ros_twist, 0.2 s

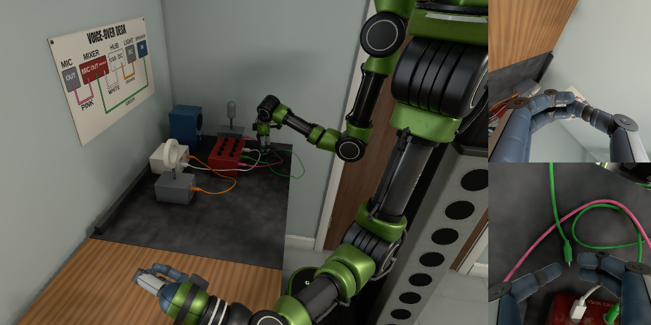R 431 -374 29, -4 7 -100, -40 91 8, 20, tips 0 -19 129, 12 18 130, -12 18 130. L 541 449 226, 84 -51 -20, 46 46 75, 0, tips 0 4 129, 12 -2 130, -12 -3 130. Base. Camera 318 755 688, 14 -83 -54, -98 -18 2

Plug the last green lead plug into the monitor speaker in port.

right_twist: {linear: {x: 0.005, y: 0.002, z: -0.056}, angular: {x: -0.02, y: -0.02, z: 0.00}}
right_gripper: {position: 0.017}
right_thumb: {thumb_x: 0.000, thumb_y: 0.001, thumb_z: -0.003}
right_index: {index_x: 0.000, index_y: 0.000, index_z: 0.000}
right_middle: {middle_x: 0.000, middle_y: -0.003, middle_z: -0.001}
left_twist: {linear: {x: 0.000, y: 0.000, z: 0.000}, angular: {x: 0.00, y: 0.00, z: 0.00}}
left_gripper: {position: 0.000}
left_thumb: {thumb_x: 0.000, thumb_y: 0.000, thumb_z: 0.000}
left_index: {index_x: 0.000, index_y: 0.000, index_z: 0.000}
left_middle: {middle_x: 0.000, middle_y: 0.000, middle_z: 0.000}
cmd_vel: {linear: {x: 0.000, y: 0.000}, angular: {z: 0.00}}
